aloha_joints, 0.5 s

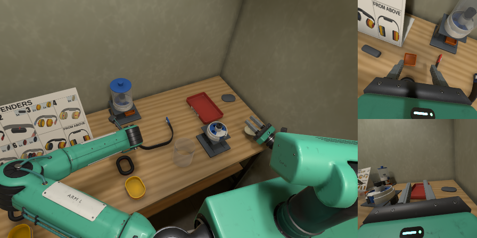R joints -10 18 13 108 -68 33 -85, 569 -332 142, 88 45 18, 45 -89 0, 33. L joints 92 53 -115 114 -141 70 -79, 623 316 123, 58 24 -78, 39 -92 1, 73. Torso joints 668. Base. Camera 10 311 995, 58 -26 -77, -29 -95 10
[1.601, 0.932, -2.005, 1.993, -2.456, 1.219, -1.385, 0.66, -0.180, 0.313, 0.232, 1.892, -1.191, 0.573, -1.491, 0.30, 0.668, 0.000, 0.000, 0.000]

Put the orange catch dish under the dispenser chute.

[1.473, 0.932, -2.037, 1.873, -2.604, 1.097, -1.350, 0.66, -0.180, 0.314, 0.231, 1.893, -1.192, 0.571, -1.489, 0.30, 0.668, 0.000, 0.000, 0.000]
